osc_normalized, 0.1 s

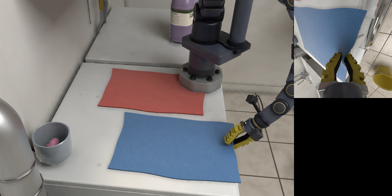R 177 297 24, 42 -41 -81, -57 57 -59, 1. Camera 766 636 671, -49 -62 -61, -78 62 0

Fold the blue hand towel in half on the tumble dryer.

[0.007, -0.005, 0.028, 0.035, 0.033, 0.000, 0.98]
